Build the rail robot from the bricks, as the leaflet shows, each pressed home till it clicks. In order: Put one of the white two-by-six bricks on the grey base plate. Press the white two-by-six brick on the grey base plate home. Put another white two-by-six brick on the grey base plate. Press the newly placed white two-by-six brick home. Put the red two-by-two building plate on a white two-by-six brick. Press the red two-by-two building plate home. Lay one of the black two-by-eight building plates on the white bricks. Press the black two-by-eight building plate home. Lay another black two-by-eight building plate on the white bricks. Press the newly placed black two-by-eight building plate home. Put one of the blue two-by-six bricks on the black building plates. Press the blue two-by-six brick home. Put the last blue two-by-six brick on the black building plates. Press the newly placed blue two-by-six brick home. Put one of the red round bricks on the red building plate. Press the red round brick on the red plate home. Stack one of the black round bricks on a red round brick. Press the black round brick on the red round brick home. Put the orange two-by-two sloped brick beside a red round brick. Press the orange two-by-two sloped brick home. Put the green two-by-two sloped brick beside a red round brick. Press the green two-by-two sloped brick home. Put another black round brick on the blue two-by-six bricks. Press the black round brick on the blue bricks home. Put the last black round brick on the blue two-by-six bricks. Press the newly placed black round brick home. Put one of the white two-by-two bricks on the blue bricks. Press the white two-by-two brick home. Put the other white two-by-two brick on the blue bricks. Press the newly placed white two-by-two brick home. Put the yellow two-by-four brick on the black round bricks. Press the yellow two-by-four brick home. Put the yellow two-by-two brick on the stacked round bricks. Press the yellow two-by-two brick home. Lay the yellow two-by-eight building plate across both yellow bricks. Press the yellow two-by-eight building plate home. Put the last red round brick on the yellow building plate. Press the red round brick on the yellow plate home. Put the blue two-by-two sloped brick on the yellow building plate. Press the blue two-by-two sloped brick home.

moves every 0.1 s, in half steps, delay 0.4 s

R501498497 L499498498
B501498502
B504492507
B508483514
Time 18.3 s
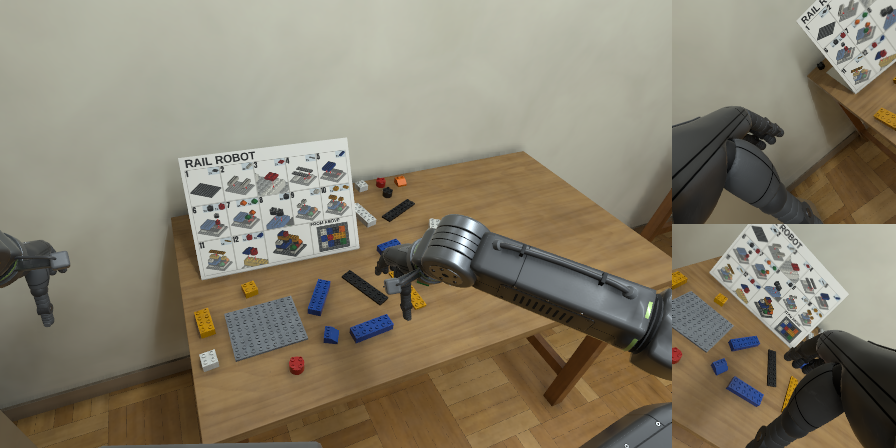C540 R529627364500600500467500594081t513490603i518589604m503589605r489590602l476588586e599584298 L404616349500600500533500406080t513510603i518411604m503410605r489410602l476412586e370589266

B512474521
L508500503 B515465527
R505502502 B519458533
B523452539
B526447544
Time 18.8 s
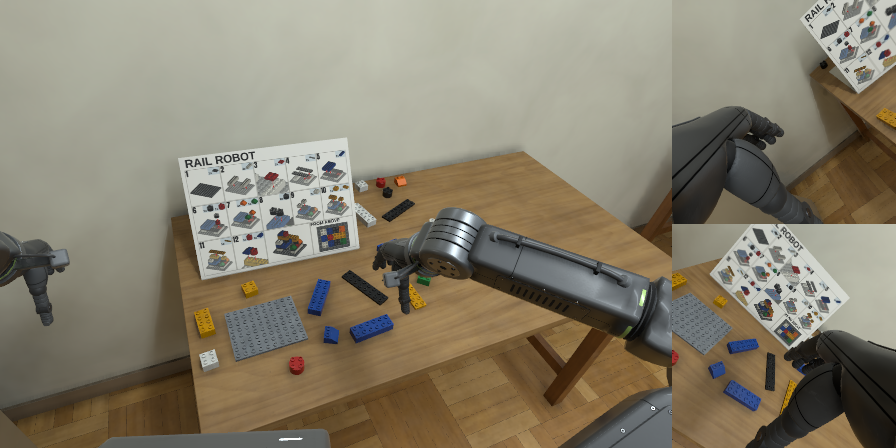C540 R528627370500600500463500593081t513490603i518589604m503589605r489590602l476588586e601584307 L404616351500600500537500407080t513510603i518411604m503410605r489410602l476412586e374589266

B528442547
B530439550
B531436552
B532435553
B532435553
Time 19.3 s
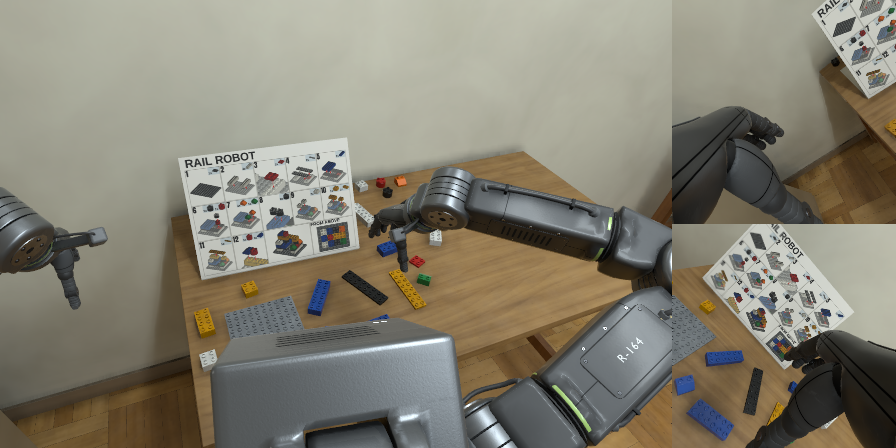C540 R528627395500600500450500587081t513490603i518589604m503589605r489590602l476588586e609584342 L408616358500600500550500413080t513510603i518411604m503410605r489410602l476412586e391589270

B531437552
B530439550
B528442547
B526447543
B523453539
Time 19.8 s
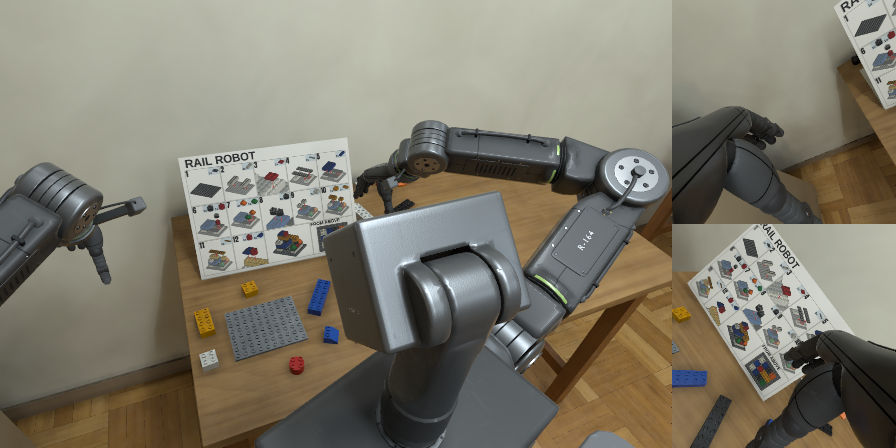C540 R523627428500600500435500576081t513490603i518589604m503589605r489590602l476588586e612584391 L412616369500600499565500424080t513510603i518411604m503410605r489410602l476412586e411589278

B519459533
B515467527
B511475520
B508483514
hold
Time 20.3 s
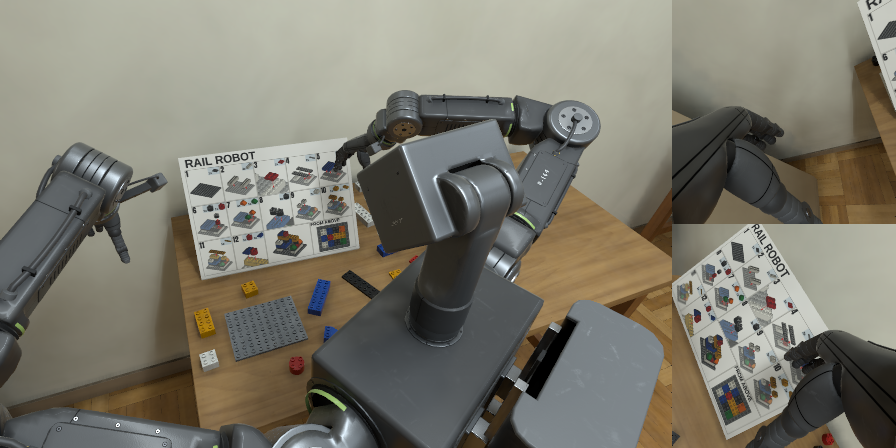C540 R514628452500600500424500565081t513490603i518589604m503589605r489590602l476588586e607584429 L413616377500600499576500435080t513510603i518411604m503410605r489410602l476412586e426589287

hold
hold
hold
hold
hold
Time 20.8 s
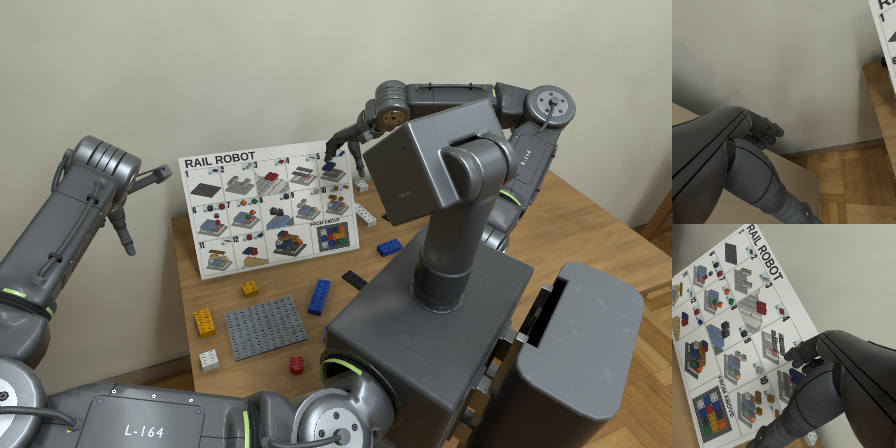C540 R510627459500600500421500562081t513490603i518589604m503589605r489590602l476588586e605584440 L413616379500600499579500438080t513510603i518411604m503410605r489410602l476412586e430589290

hold
hold
hold
hold
Rr500496501
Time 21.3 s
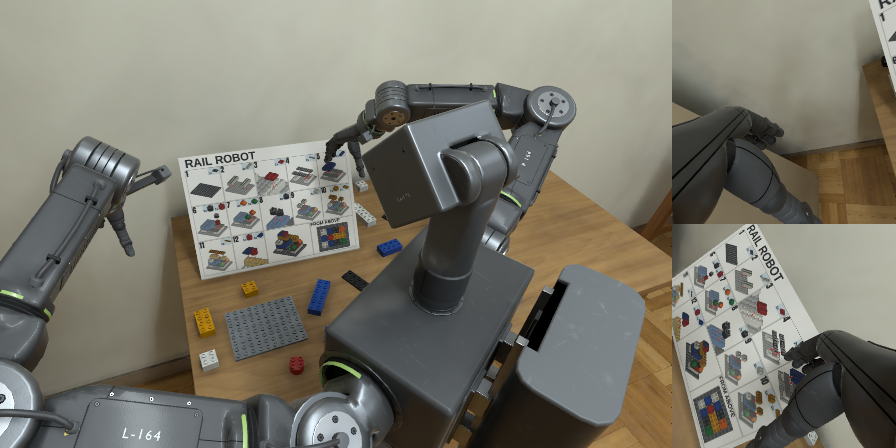C540 R510627459500600500421500562081t513490603i518589604m503589605r489590602l476588586e605584440 L413616379500600499579500438080t513510603i518411604m503410605r489410602l476412586e430589290

Ri501500500m501500500r500476499l501487505
Ri502500500r501449481l504461502
Rm502500500r502450459l506447481
Rr503471456l505460461
Rr502493472l503483465
Rl501499483
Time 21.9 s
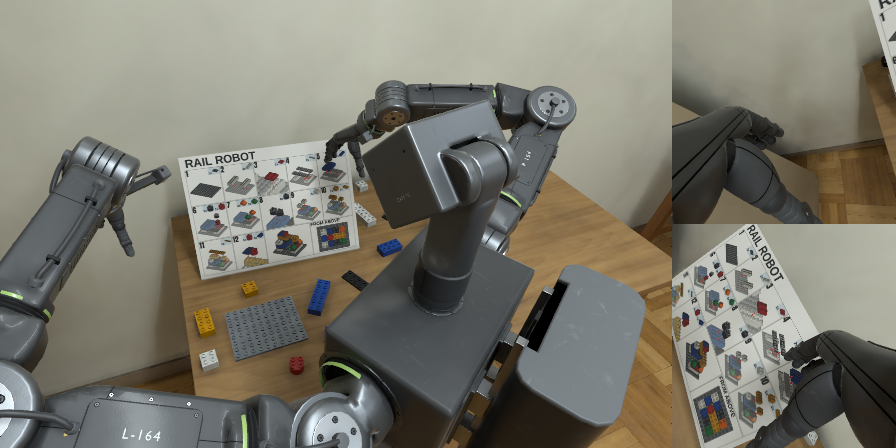C540 R510627458500600500421500562081t513490603i518589604m504589605r489574603l477580589e605584440 L413616379500600499579500438080t513510603i518411604m503410605r489410602l476412586e430589290

Rr500501497
Rl501500498
R504500500
R509500504498500501500
R513504509497502504500l500500499e513512498
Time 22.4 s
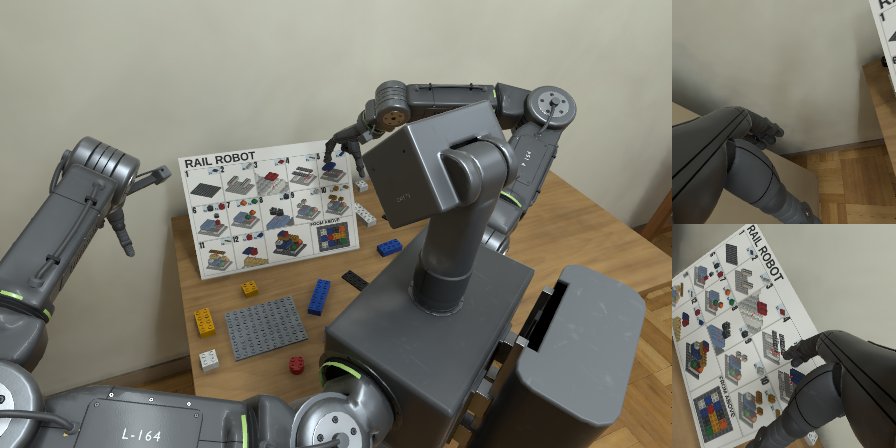C540 R510627458500600500421500562081t513489603i520589604m505589605r492534556l482532553e605584440 L413616379500600499579500438080t513510603i518411604m503410605r489410602l476412586e430589290

R520506512494502505500e521518496
R524510517490502507500e524524495
R527514518488500508500l500501499e528538497
R525522519488498511500e529548499
R522528516487494513500e528558502
R514534511485490514500e523564506
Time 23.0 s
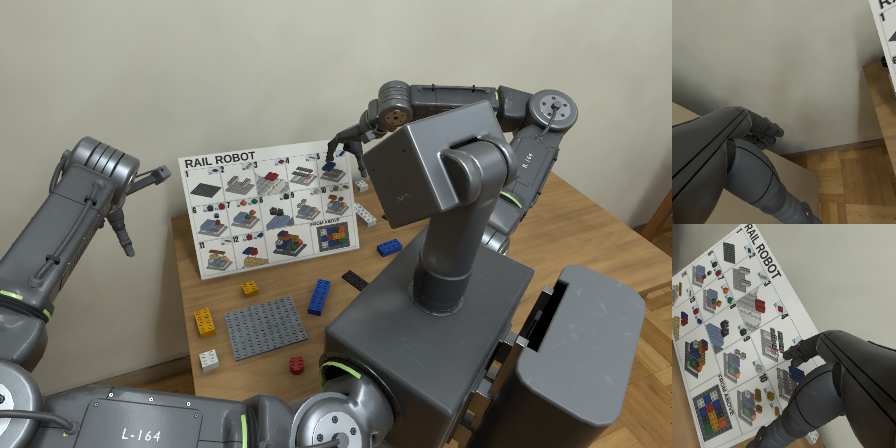C540 R512628460498600497422500562081t513489603i520589604m505589605r492534555l482532551e608588439 L413616379500600500579500438080t513510603i518411604m503410605r489410602l476412586e430589290

R504538504483486515500e515574512
R491542496483482515500e505576518
R476544488484476517500e492578524
R460542478486470516500e480572530
R446540469488464517500e465566538
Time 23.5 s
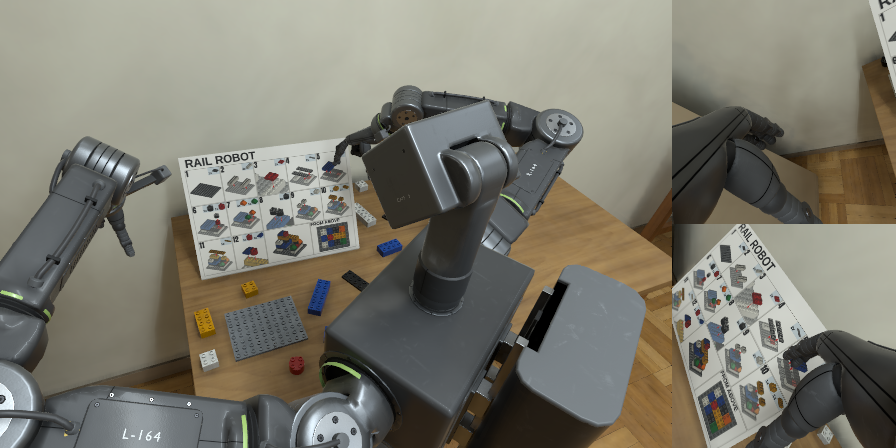C540 R516633464489598487420499560081t513489603i520589604m505589605r492534555l482533550e614600440 L413616379500600500579500438080t513510603i518411604m503410605r489410602l476412586e429589290

R435536459492460515500e453556539
R428530455497458513500e443548542
R426524450503456510500e436526541 Le500496500
R429520448507456505500e432508539 Le500500500
R433514451513456504500e431486537 Le501500502
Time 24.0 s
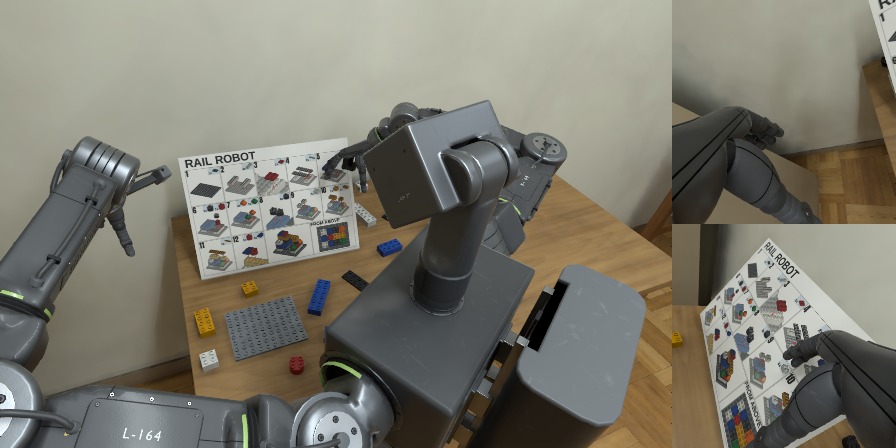C540 R509642460482595473410495543081t513489603i520589604m505589605r492534555l482533550e610614445 L413616379500600499579500438080t513510603i518411604m503410605r489410602l476412586e430589290

R437510455518456500500e429472532
R450508467521460498500e437458525
R461506477522466495500e446450518
R474504488524472495500e456444511
R484502499526476494500e464442505
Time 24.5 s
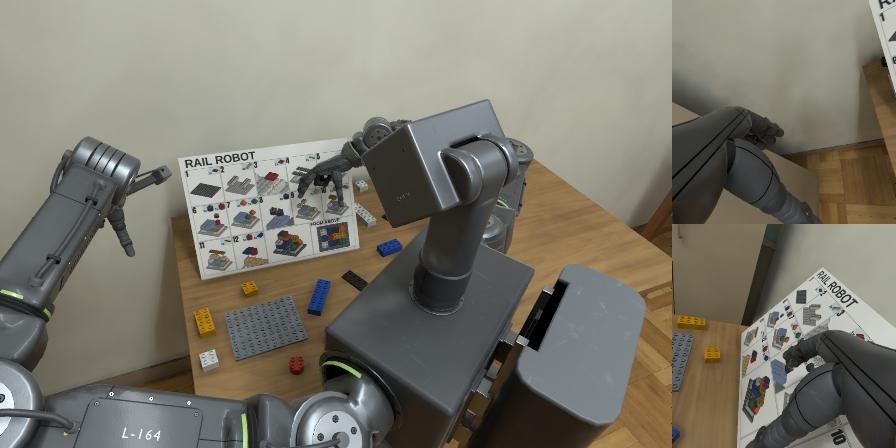C540 R494647450486594471401489512081t513489603i520589604m505589605r492534555l482533550e596616453 L413616379500600499579500438080t513510603i518411604m503410605r489410602l476412586e430588290

R490498507526482494500e469442500
R497496513523486493500e476444496
R502494517521490494500e479450495
R505494518519492493500e486456494
R505494515515494495500e490466494
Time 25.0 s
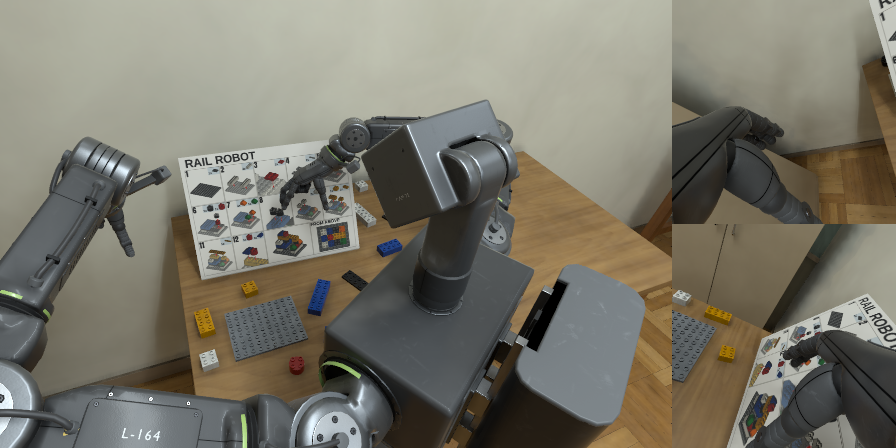C540 R488649447494599484401492487081t513489603i520589604m505589605r492534555l482533550e587605456 L413616379500600499579500438080t513510603i518411604m503410605r489410602l476412586e430589290

R505496511e491476496
R503496505506498499500
hold
R502498499
hold
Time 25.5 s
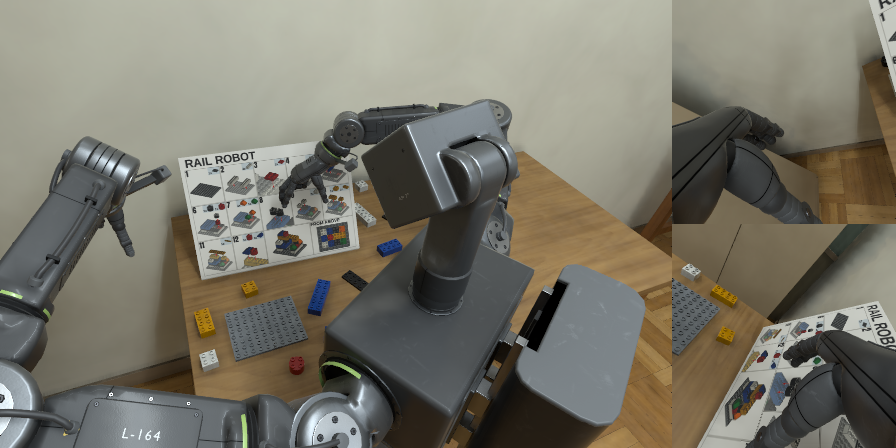C540 R488648451499600498402499480081t513489603i520589604m505589605r492534555l482533550e585597454 L413616379500600499579500438080t513510603i518411604m503410605r489410602l476412586e430588290

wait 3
R503498496
hold
hold
R503498496
hold
hold
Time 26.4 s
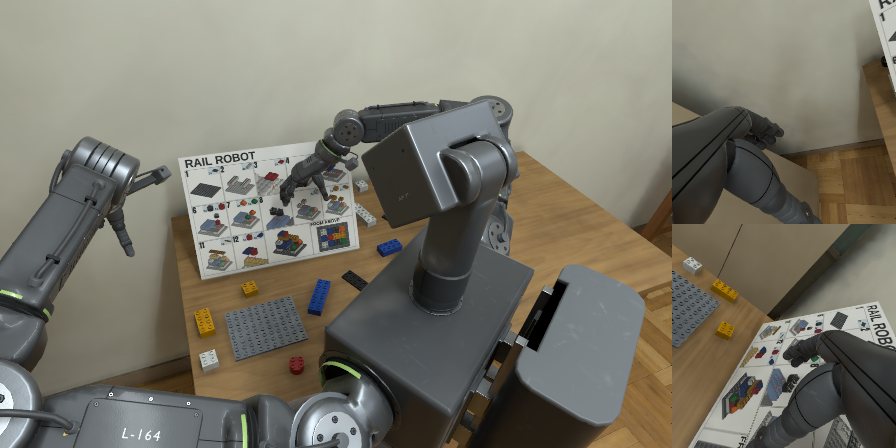C540 R488648452500600500402499479081t513489603i520589604m505589605r492534555l482533550e585596454 L413616379500600499579500438080t513510603i518411604m503410605r489410602l476412586e430588290

R501498497
R502484504499498498500t500505501i500493501m500495500
R503456514497492495500e488502504
R507420532496488493500t500509501i500490501m500490500e484500504
R512388550494486492500t500512500i500488500m500488500e479488502
R515372571493488495500t500512500i500489500m500488500e472474498
R515372589495496498500t500505500i500501500m500497500e467466497
R514384607497504504500t500510500i500496500m500494500r500500499l500500499e461468497
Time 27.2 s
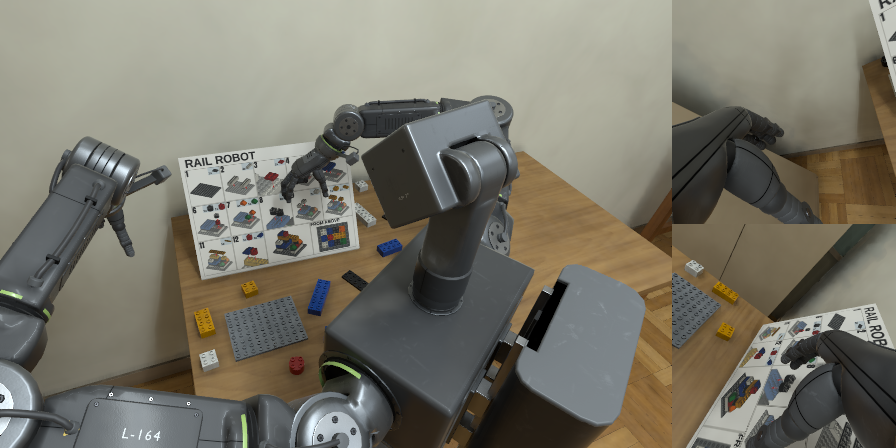C540 R489642454502600499403502476074t513495604i520581605m505584605r492534555l482533550e584596454 L413616379500600499579500438080t513510603i518411604m503410605r489410602l476412586e430588290

R509398625502512508500t500503500i500498500m500498500r500499500l501500500e452470497
R512420639502522513500t500503500i500497500m500496500l500500501e451480500
R520446651498534519500t500505500i500499500m500497500l500500501e459494503
R538480651496542524500t501516498i500494500m500492499r500501498l500500498e484514508
R559518643493548526500t500502500i500500499m500499500r500501500l500500499e512532510
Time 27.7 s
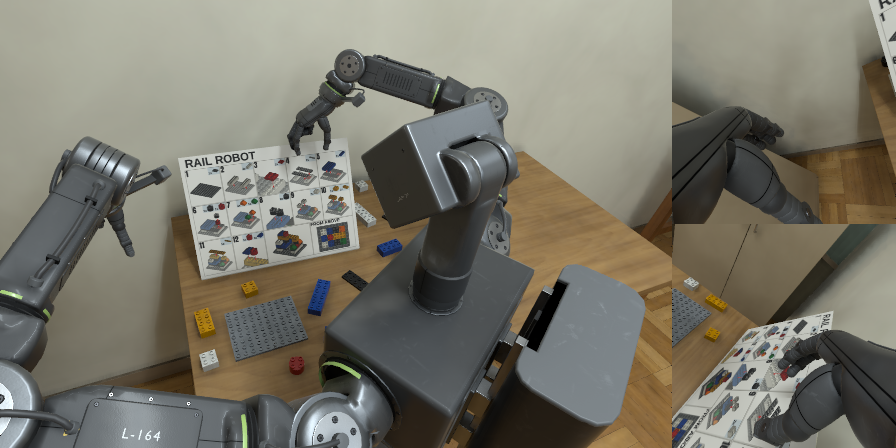C540 R491618473502600495403501474049t513510605i520571606m505571605r492534555l482533550e578591454 L413616379500600500579500438080t513510603i518411604m503410605r489410602l476412586e430588290

R576558621496538522500t500494500i500500499
R589596592501516511500i500502500r500500501l500500501
R593622565507494501500
R591634544510478493500m500501500
R584636520510468488500
